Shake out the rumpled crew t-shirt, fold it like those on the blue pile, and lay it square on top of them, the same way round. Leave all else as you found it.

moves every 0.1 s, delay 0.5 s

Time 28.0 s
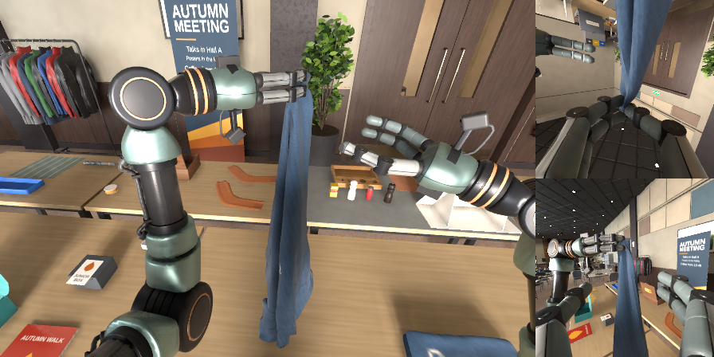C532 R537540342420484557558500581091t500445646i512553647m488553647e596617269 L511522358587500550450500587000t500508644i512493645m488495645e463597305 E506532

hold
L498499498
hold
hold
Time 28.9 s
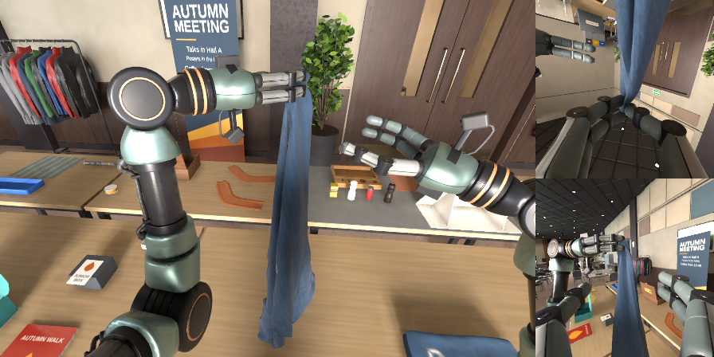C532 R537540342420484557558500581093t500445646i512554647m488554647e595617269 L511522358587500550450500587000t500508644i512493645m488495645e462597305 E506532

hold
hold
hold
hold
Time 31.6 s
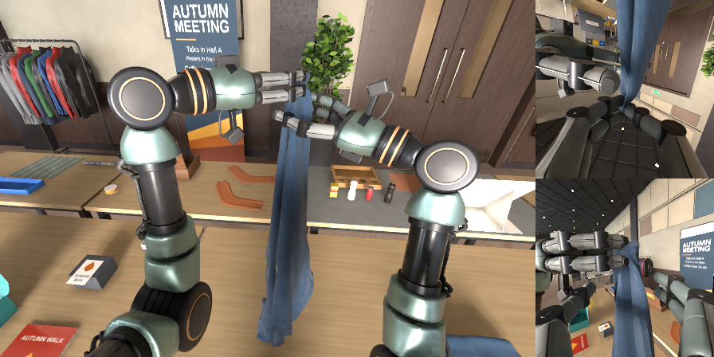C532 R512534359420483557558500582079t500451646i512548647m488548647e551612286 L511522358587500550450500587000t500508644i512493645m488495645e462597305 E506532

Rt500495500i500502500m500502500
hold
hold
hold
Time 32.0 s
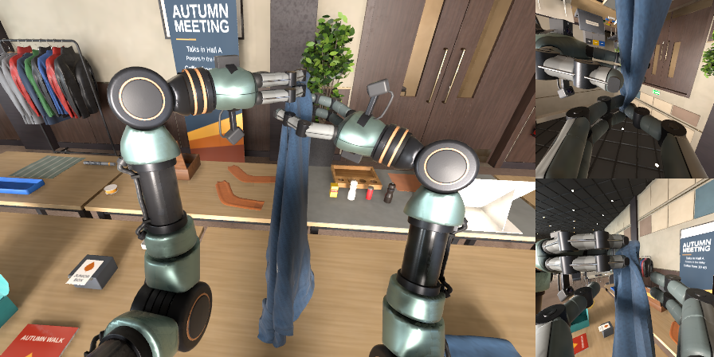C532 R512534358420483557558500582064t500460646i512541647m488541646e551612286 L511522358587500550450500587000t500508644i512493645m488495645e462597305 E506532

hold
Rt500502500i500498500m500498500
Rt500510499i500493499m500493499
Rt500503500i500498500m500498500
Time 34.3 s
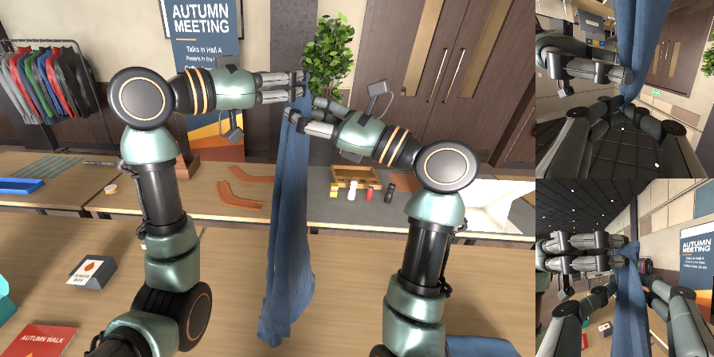C532 R512534358420483557558500582019t500483644i512519646m488519645e551612286 L511522358587500550450500587000t500508644i512493645m488495645e462597305 E506532

Rt500517491i500484494
Rm500485494
Ri500483493
Rt500518491
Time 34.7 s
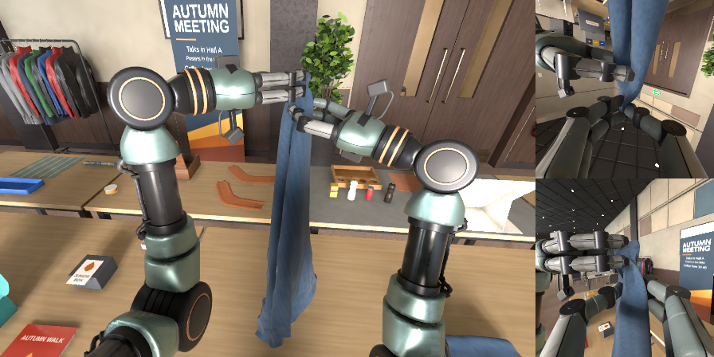C532 R512534358420483557558500582003t500492641i512512644m488511643e551612286 L511522358587500550450500587000t500508644i512493645m488495645e462597305 E506532

Rt500518490
Ri500483493m500484493
Rt500519490
hold
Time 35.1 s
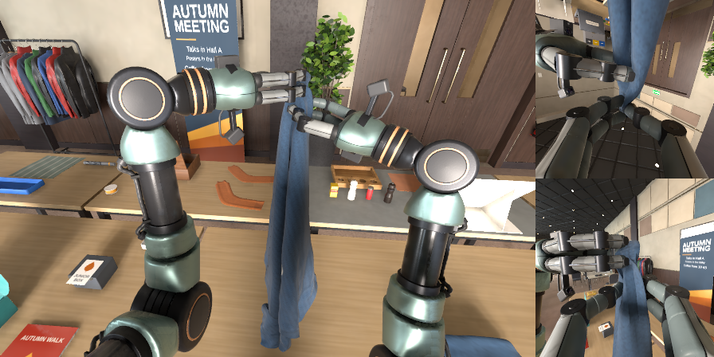C532 R512534358420483557558500582002t500492642i512512645m488511644e551612286 L511522358587500550450500587000t500508644i512493645m488495645e462597305 E506532

Ri500482492
Rt500519489
Rm500483493
hold
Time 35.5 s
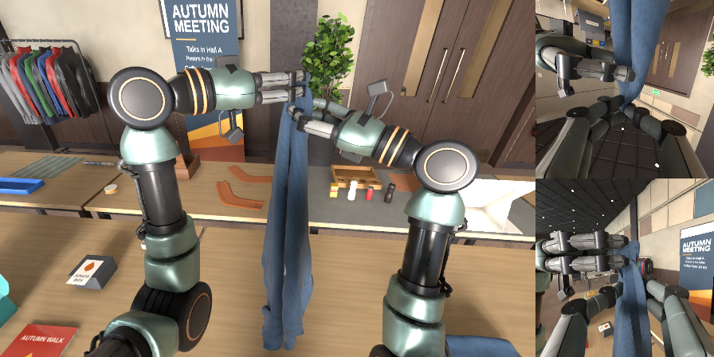C532 R512534358420483557558500582002t500492642i512512645m488511645e551612286 L511522358587500550450500587000t500508644i512493645m488495645e462597305 E506532

hold
Ri500481492m500483492
hold
hold
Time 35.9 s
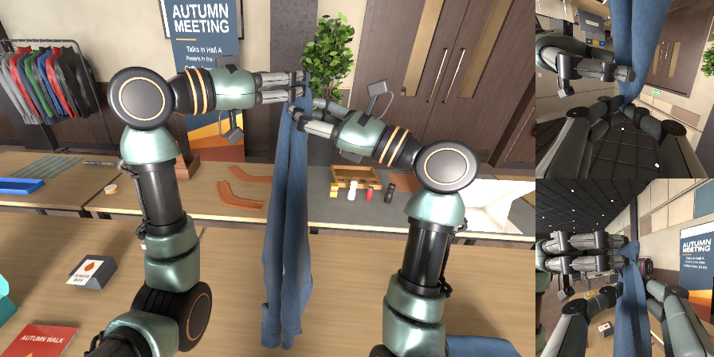C532 R512534358420483557558500582002t500493642i512512645m488511645e551612286 L511522358587500550450500587000t500508644i512493645m488495645e462597305 E506532

Rt500520489
hold
hold
hold
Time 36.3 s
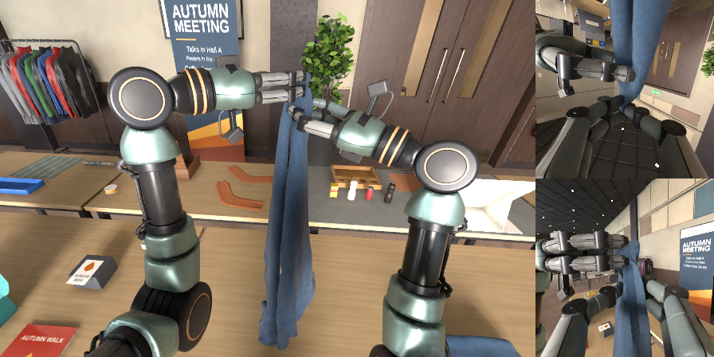C532 R512534358420483557558500582002t500492643i512512645m488511645e551612286 L511522358587500550450500587000t500508644i512493645m488495645e462597305 E506532

hold
hold
hold
hold
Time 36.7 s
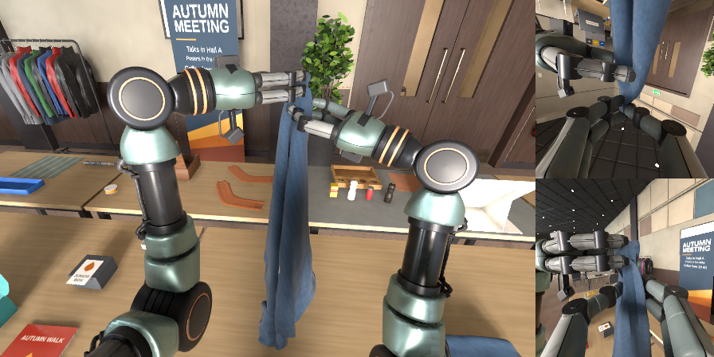C532 R512534358420483557558500582002t500492643i512512645m488511645e551612286 L511522358587500550450500587000t500508644i512493645m488495645e462597305 E506532

hold
hold
hold
hold
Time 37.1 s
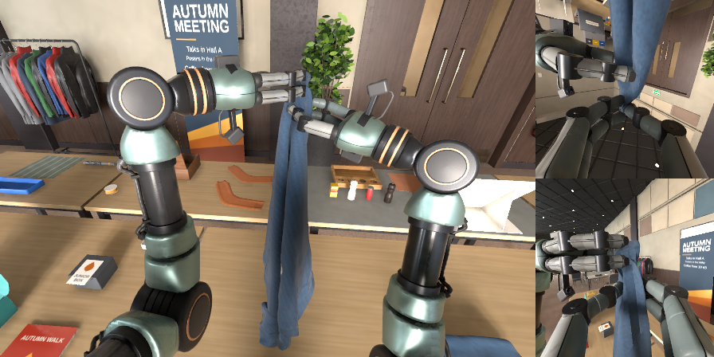C532 R512534358420483557558500582002t500492643i512512645m488511645e551612286 L511522358587500550450500587000t500508644i512493645m488495645e462597305 E506532

hold
hold
hold
hold
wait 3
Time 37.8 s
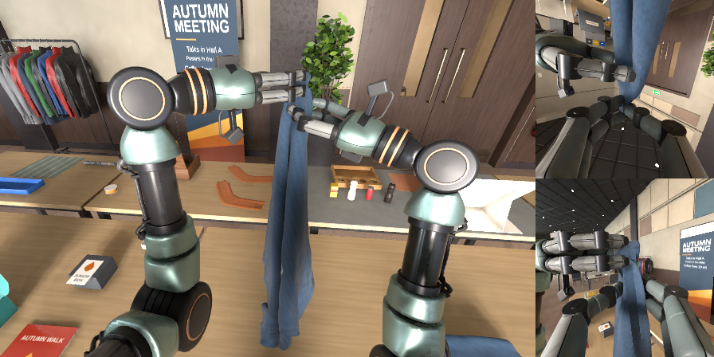C532 R512534358420483557558500582002t500492643i512512645m488511645e551612286 L511522358587500550450500587000t500508644i512493645m488495645e462597305 E506532

hold
Lt500484492i500512495m500511495
Lt500496498i500502499m500500499
Lt500505502i500495502m500493502
Lt500507502i500494501m500493502
Lt500507502i500495501m500494502
Lt500507501i500494501m500494501
Lt500506500i500494500m500494500
Lt500504500i500496500
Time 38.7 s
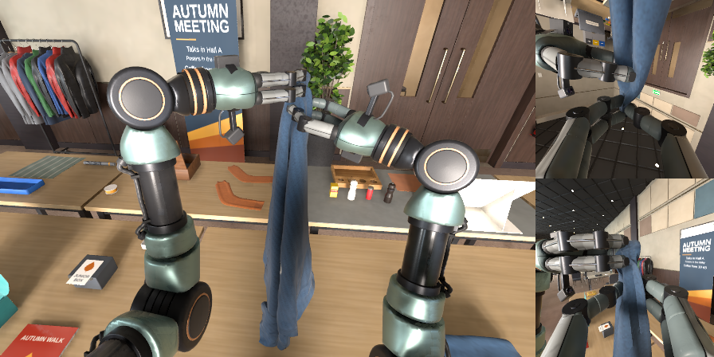C532 R512534358420483557558500582002t500492643i512512645m488511645e551612286 L511522358587500550450500587000t500508644i512492646m488493645e462597305 E506532

hold
Lt500503500i500497500m500497500
Lt500505500i500495500m500495500
hold
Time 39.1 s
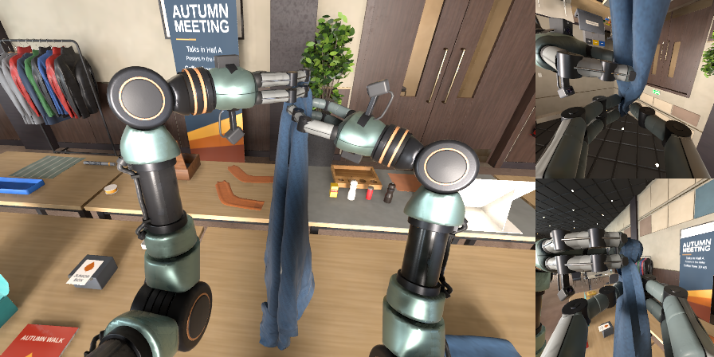C532 R512534358420484557558500582002t500492643i512512645m488511645e551612286 L511522358587500550450500587012t500516646i512486647m488486647e462597305 E506532

hold
hold
hold
Lt500503500i500496500m500496500
Lt500505500i500495500m500495500
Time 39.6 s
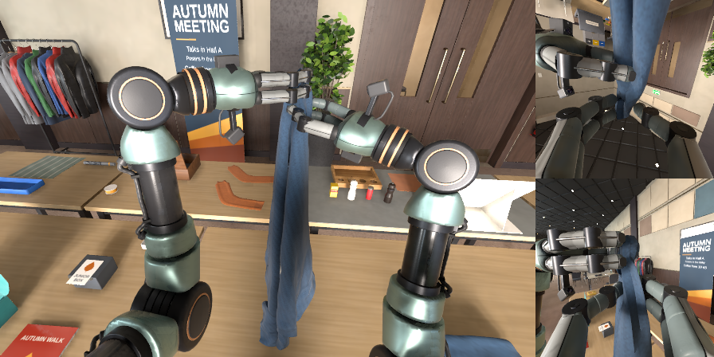C532 R512534358420483557558500582002t500492643i512512645m488511645e551612286 L511522358587500550450500587022t500521646i512481647m488481647e462597305 E506532

hold
hold
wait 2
L499499498t500502500i500498500m500498500
L495499495
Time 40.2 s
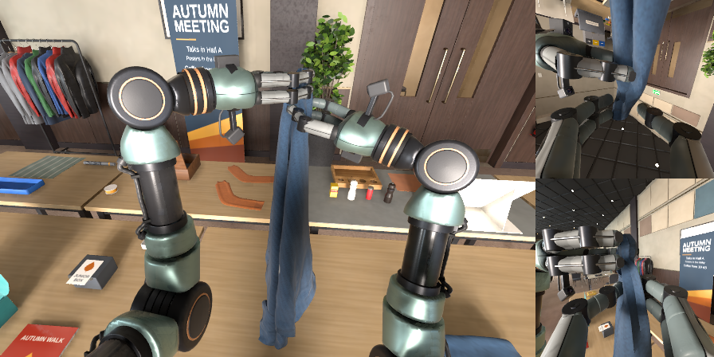C532 R512534358420483557558500582002t500492643i512512645m488511645e551612286 L511522358587500550450500587034t500527646i512475647m488475647e462597305 E506532

L489499491t500503500i500496500m500497500
L481498486i500497500
L475498482t500503500i500497500m500497500
L471498481i500498500m500497500
L470498481t500503500i500497500m500496500
L473498484
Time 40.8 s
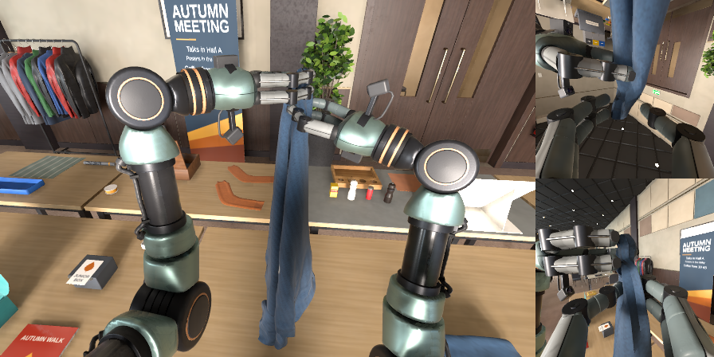C532 R512534358420483557558500582002t500492643i512512645m488511645e551612286 L510522358587500550450500587042t500530646i512472647m488471647e461597306 E506532

L477499487t500503500i500497500m500497500
L483500492499501500500
R501498498501500499500 L487502495498501499500t500503500i500497500m500498500
R501498498506501495500 L489505497497501498500
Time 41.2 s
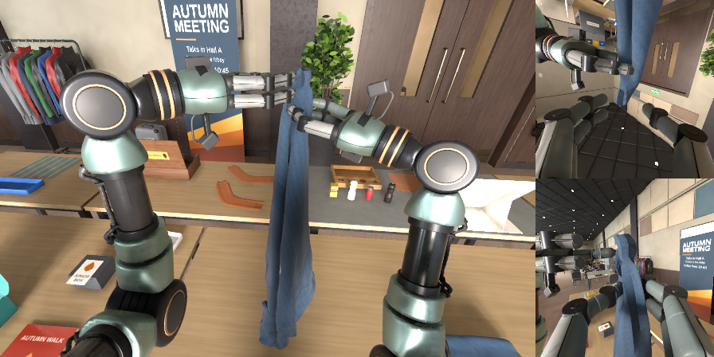C532 R512534358420483557558500582002t500492643i512512645m488511645e551612286 L502521352586500550450500586047t500533646i512469647m488469647e449599307 E506532

R501498499512502491500 L490508497497501498500t500502500i500497500m500497500
R501498498515503489500 L489511497497500498500m500498500
R500498498515503489500 L489514496497500498500t500502500i500498500m500497500
R500497497515503488500 L490517496496501498500i500498500
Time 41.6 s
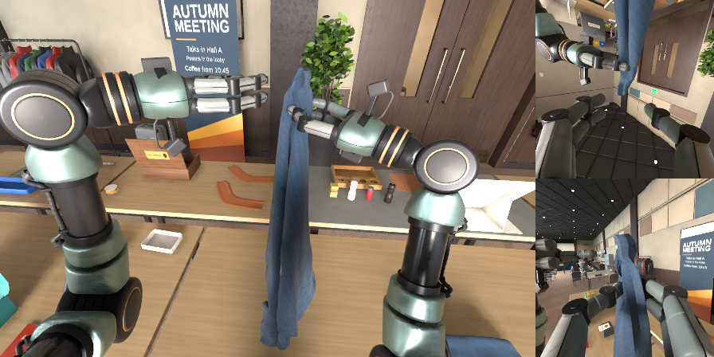C532 R512534358419484557558500582002t500492643i512512645m488511645e551612286 L491521347586500550450501586053t500536646i512466647m488465647e432599307 E506532

R500497498515503488500 L491519497496501498500t500503500i500498500m500498500
R501497498515503488500 L491522498497500498500i500498500m500498500
R501498498515503488500 L492524498497500498500t500502500i500497500m500498500
R501497498515503488500 L492525497497501498500i500498500m500498500
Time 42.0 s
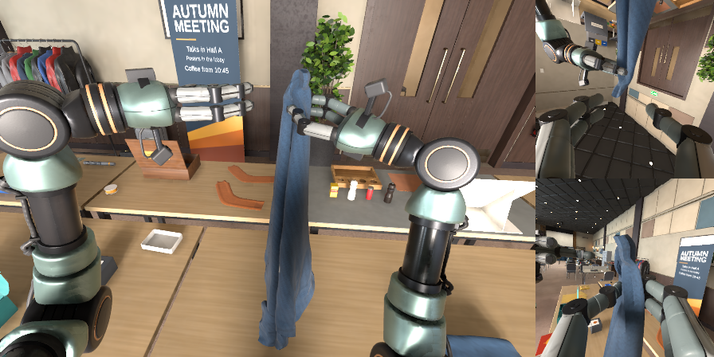C532 R512533358419485557559482579002t500492643i512512645m488511645e552612287 L485525346587500550451506587058t500538646i512463647m488463647e420601303 E506532

R501496498515503489500 L492526497497501498500t500502500i500497500m500497500
R501496498516503489500 L492528498497500498500i500498500m500498500
R500496497516503488500 L493529498497500499500t500503500i500498500m500498500
R500496497515503488500 L494529497497501499500
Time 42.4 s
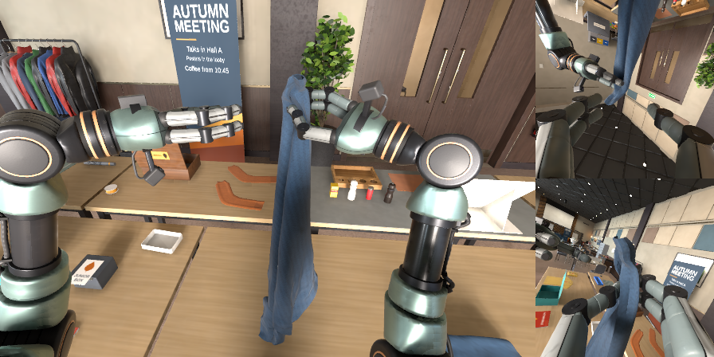C532 R512533358419486557556455569002t500492643i512511645m488511645e552611288 L481533345587500549451513586062t500541646i512461647m488461647e408606295 E506532

R501496498515502488500 L494530498497501498500t500503500i500498500m500497500
R502496498515502488500 L493531498497500498500m500498500
R502496498515503489500 L494530498496500498500t500502500i500497500m500497500
R501496497515503489500 L494530497496501498500
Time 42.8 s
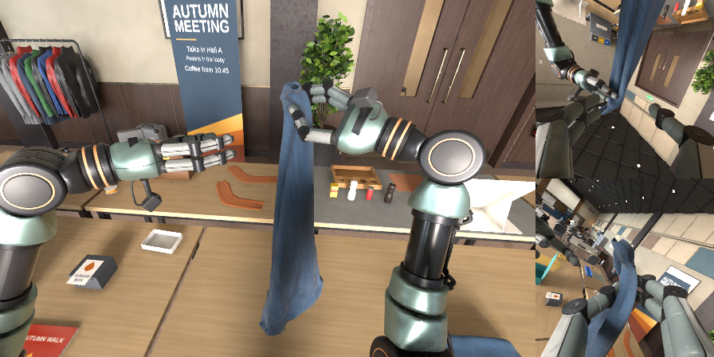C532 R512532358419487558549432554002t500492643i512511645m488511645e552610288 L478545345587500549452518586067t500542646i512458647m488458647e396610282 E506532

R501497498515503488500 L494530498497501498500t500502500i500497500m500498500
R501497498515503488500 L494529498497500499500m500498500
R501497498515503489500 L494528498497500499500t500503500i500498500m500498500
R501497498516503488500 L494528497496501498500m500498500
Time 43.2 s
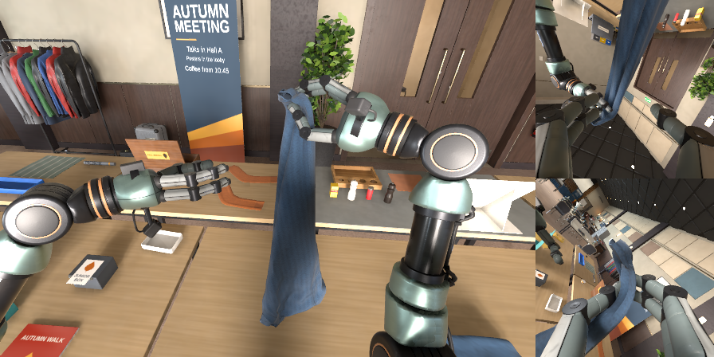C532 R512531358419489558537414535002t500492643i512511645m488511645e552608290 L474558345588500548453523585071t500545646i512457647m488456647e386610269 E506532

R501497498515503488500 L495526497496501498500i500498500m500498500
R501497498514502489500 L495525498495500498500
R501497498514501489500 L495524498494500498500t500501500
R502497498514501489500m500482492 L495524497493501498500m500499500
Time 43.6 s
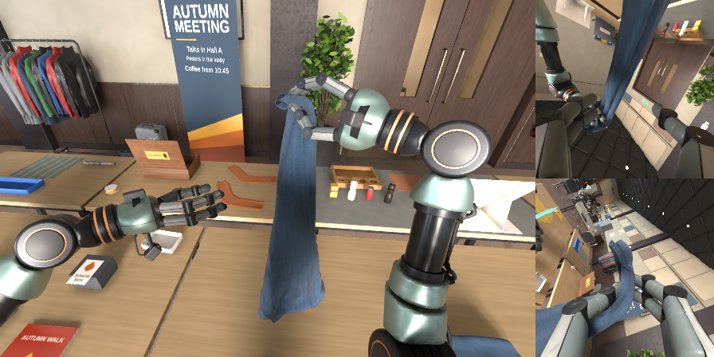C532 R512530358420490559522404514002t500492643i512511645m488511645e552608290 L472571345588500547455529584075t500547646i512454647m488454647e381609260 E506532

R502498498514502489500 L494525497493501497500t500501500i500499500m500498500
R501498498514502489500 L494525497493500497500
R500497498514501489500 L495525497493500497500t500501500i500498500
R501497498514501489500t500521488 L495525497493501498500
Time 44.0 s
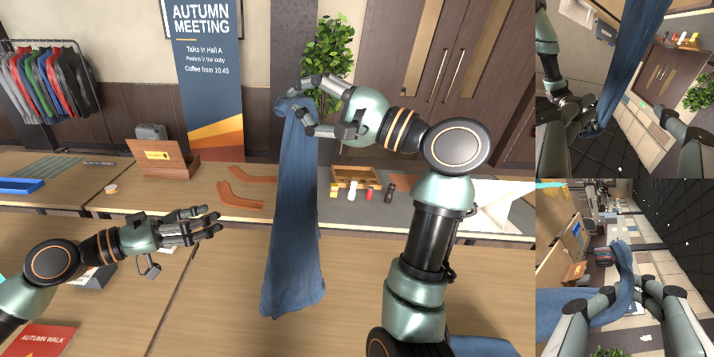C532 R512529358421491560505401491002t500492643i512511645m488511645e551607291 L469583345588500547456536582079t500549646i512452647m488452647e379610253 E506532

R501498498514501490500 L495525498493501498500t500502500m500499500
R501498498514501489500 L495525498493500497500
R501498498514501489500 L496526498493500497500i500499500m500499500
R501497498514501489500 L496526498493501498500m500499500
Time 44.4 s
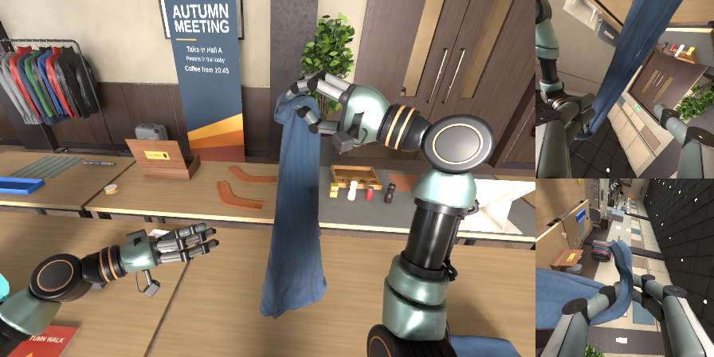C532 R512529358421491560491404474001t500492643i512510645m488511645e551606291 L467593344589501546458545579081t500550646i512452647m488451647e379612248 E506532

R501497498514501489500 L495526498493501498500t500501500i500498500m500498500
R501498498514502489500 L495525497493500497500
R501498498514502489500 L496526497493500497500t500501500
R500498498514501490500 L496526498493500497500
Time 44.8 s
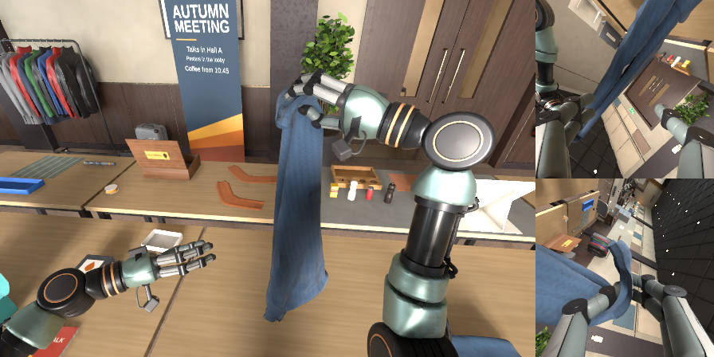C532 R512528358420492559474416453001t500492643i512510645m488511645e551605292 L464606344589502546461556573084t500551646i512450647m488450647e382616244 E506532

R501497498514501489500 L496526498493501498500t500501500i500499500m500499500
R501498498514501489500 L496527498493501498500
R501498498514501489500i500483492 L497527499493500497500t500502500i500498500m500498500
R500498498514501489500 L497527499493500497500
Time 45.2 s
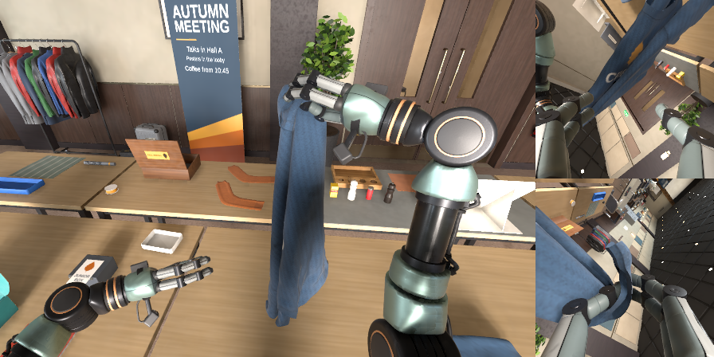C532 R512528358420493559460433438001t500493643i512510645m488511645e551605292 L462617344589503545464565567086t500552646i512449647m488449647e386620241 E506532

R500497498514502489500 L497527498493500498500
R500497498514502489500 L497527498493501498500
R500498498514501489500 L497528498493501497500t500501500i500499500m500499500
R500498498514501489500 L497527498493500497500
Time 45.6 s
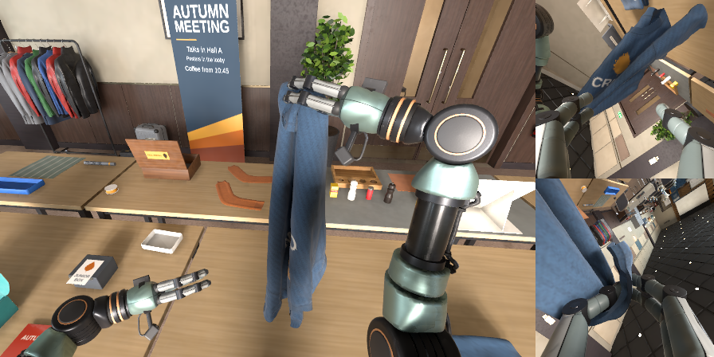C532 R511527358420494559450453427001t500493643i512510645m488511645e551604293 L460629344590504544468573561087t500553646i512448647m488448647e391624240 E506532

R501499499513501490500 L498525498493500498500
R501498498509501494500 L499515499
L500505499
hold
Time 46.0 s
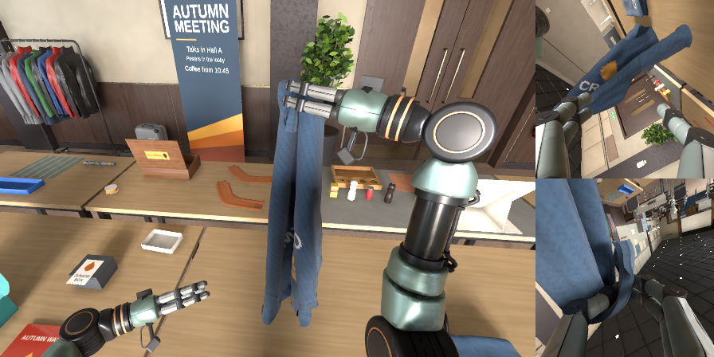C532 R511527358420495560443475422001t500493643i512510645m488511645e550603293 L458640343590504543471579554090t500554646i512447647m488447647e397628240 E506532

hold
hold
hold
R503499498
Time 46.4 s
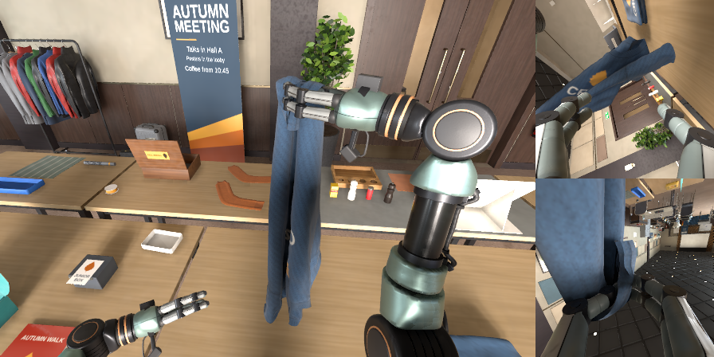C532 R511527358420495560440500420001t500493643i512510645m488511645e550603293 L457651343591505542474585546091t500555646i512446647m488446647e401631241 E506532

L502498499
R503499498
hold
hold
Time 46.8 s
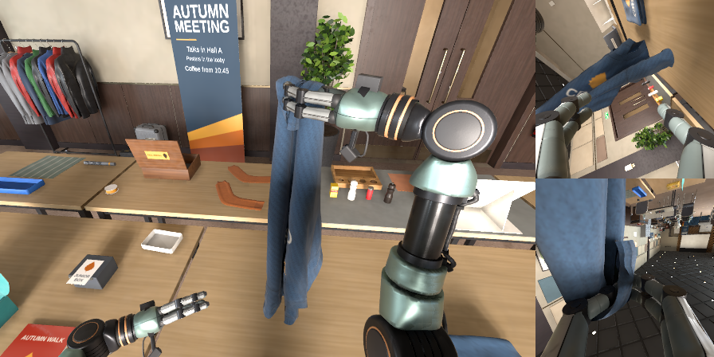C532 R511527358420495560440500420001t500493643i512510645m488511645e550603293 L457652343591505542474585546091t500555646i512446647m488446647e401631241 E506532

hold
hold
hold
hold
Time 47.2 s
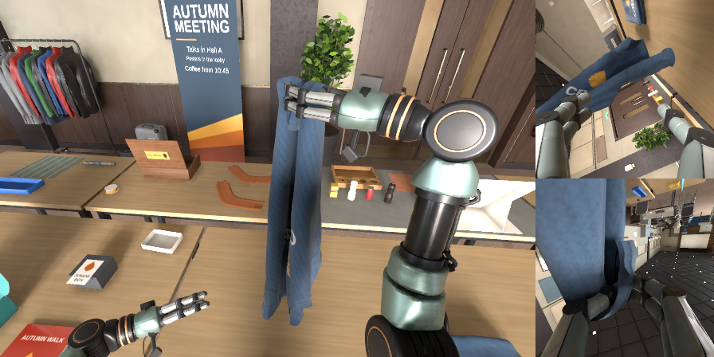C532 R511527358420495560440500420001t500493643i512510645m488511645e551603293 L457652343591505542474585546091t500555646i512446647m488446647e401631241 E506532

hold
hold
hold
hold
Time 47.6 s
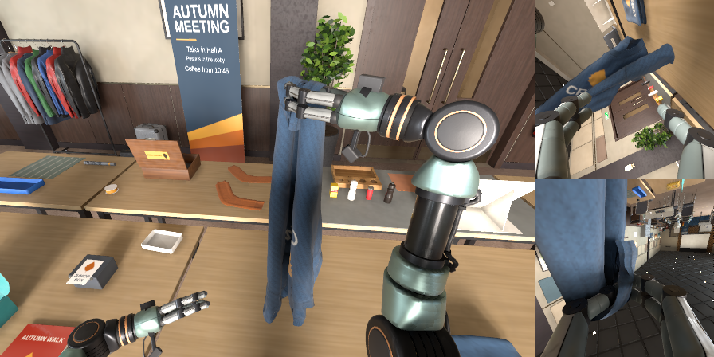C532 R511527358420495560440500420001t500493643i512510645m488511645e551603293 L457652343591505542474585546091t500555646i512446647m488446647e401631241 E506532

hold
hold
hold
hold
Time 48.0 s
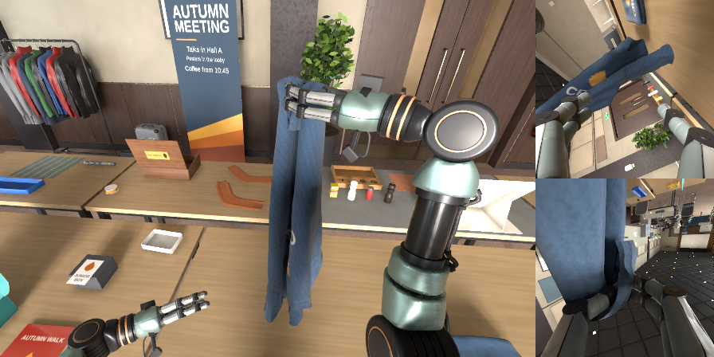C532 R511527358420495560440500420001t500493643i512510645m488511645e551603293 L457652343591505542474585546091t500555646i512446647m488446647e401631241 E506532

hold
hold
hold
hold
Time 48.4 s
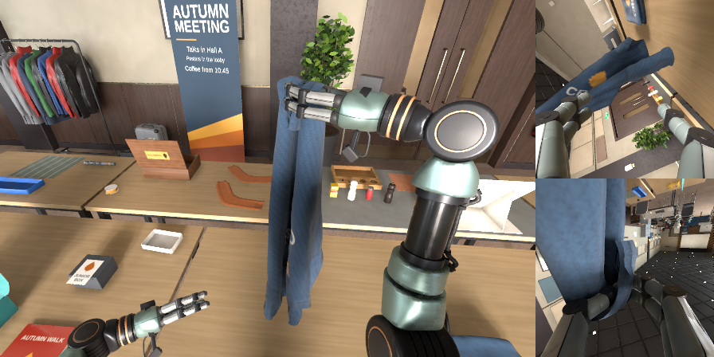C532 R511527358420495560440500420001t500493643i512510645m488511645e551603293 L457652343591505542474585546091t500555646i512446647m488446647e401631241 E506532

hold
hold
hold
hold
R504499502497500496500
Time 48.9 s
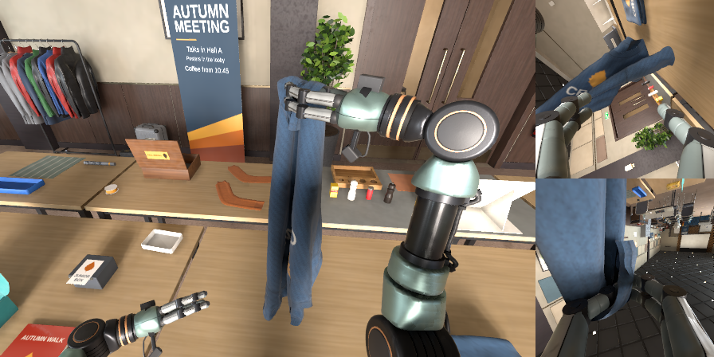C532 R511527358420495560440500420001t500493643i512510645m488511645e551603293 L457652343591505542474585546091t500555646i512446647m488446647e401631241 E506532

R507500505495499492500
R508500507494499491500
R508501508494500491500
R508501508494500491500
R508501507494500491500
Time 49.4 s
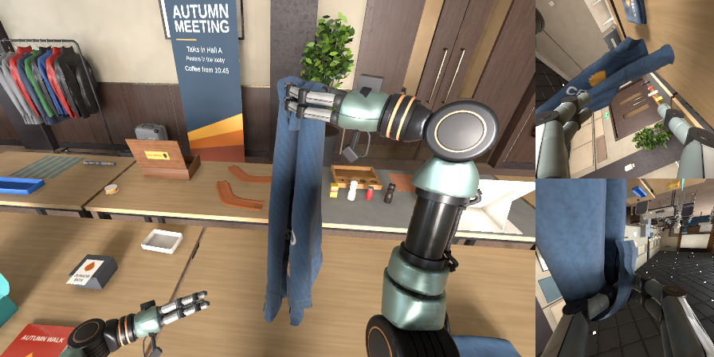C532 R511527358420495560440500420001t500493643i512510645m488511645e551603293 L457652343591505542474585546091t500555646i512446647m488446647e401631241 E506532

R507501507494500492500
R507501507494499492500
R508502507494499491500
R508502507494500491500
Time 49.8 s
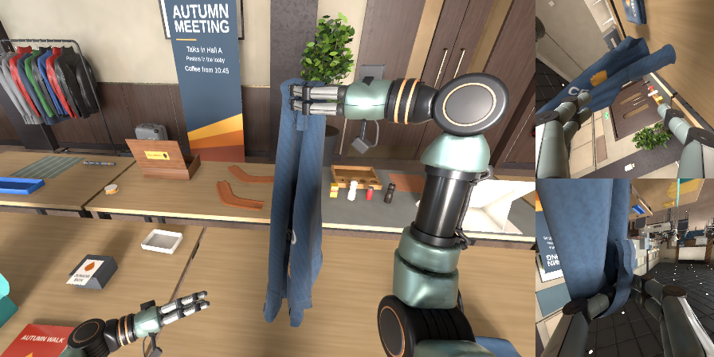C532 R514528362420510559440500420001t500493643i512510645m488511645e556596298 L457652343590505542474585546091t500555646i512446647m488446647e401631241 E506532

R508502507494500491500
R508502507494500491500
R507502507494500491500i500483492
R507503507494500491500
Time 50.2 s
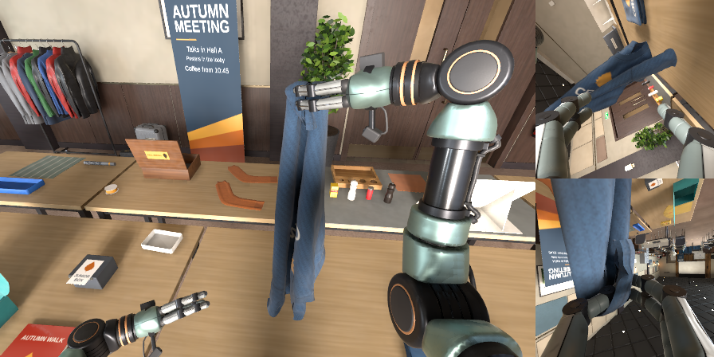C532 R517529366422525557441500419001t500493643i512510645m488511645e559588301 L457652343591505542474585546091t500555646i512446647m488446647e401631241 E506532

R508503507493500490500
R508503507493500490500
R508504507494500491500
R507505507494501491500
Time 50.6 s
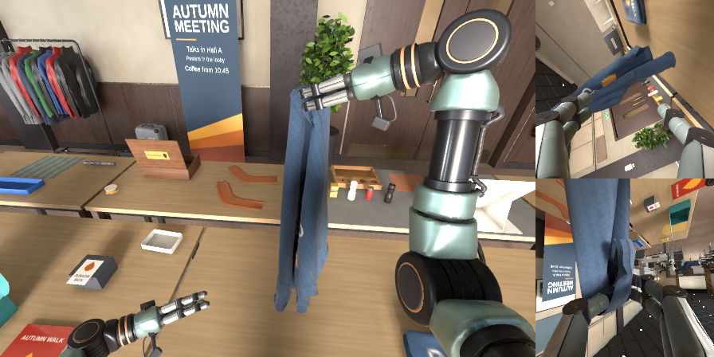C532 R520531369426540553442500419001t500493643i512510645m488511645e561579304 L457652343590505542474585546091t500555646i512446647m488446647e401631241 E506532

R508504508494501491500
R507504507494500491500
R508505507494500491500
R508505507494500490500
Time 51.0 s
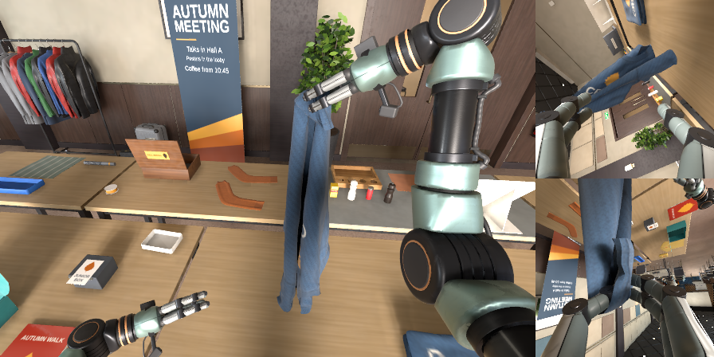C532 R523534373432556548442500419001t500493643i512510645m488511645e560570305 L457652343590505542474585546091t500555646i512446647m488446647e401631241 E506532

R508505508494500490500
R507505507494501491500
R508506507494501491500
R508506507495500491500
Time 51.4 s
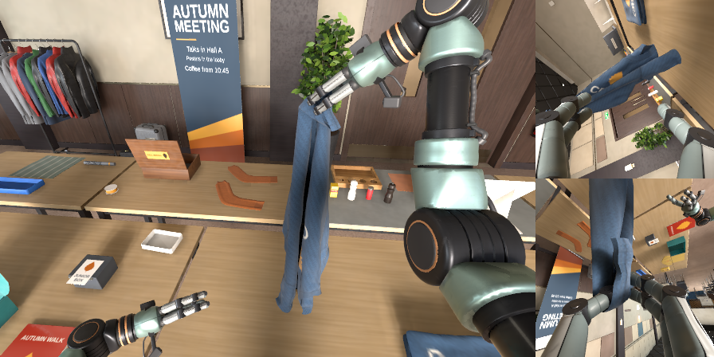C532 R525536377439567543442500419000t500493643i512510645m488511645e560561306 L457652343590505542474585546091t500555646i512446647m488446647e401631241 E506532

R507506506496500492500
R506504504496500493500
R506504503496500494500
R504502500498501496500
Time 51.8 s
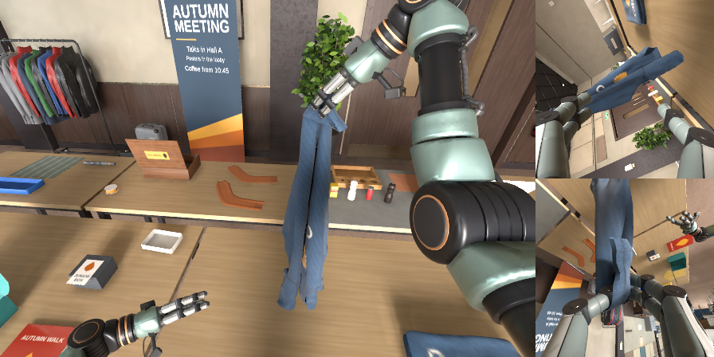C532 R529540381450579535442499419000t500493643i512510645m488511645e558550305 L457652343590505542474585546091t500555646i512446647m488446647e401631241 E506532

L501499498
hold
hold
hold
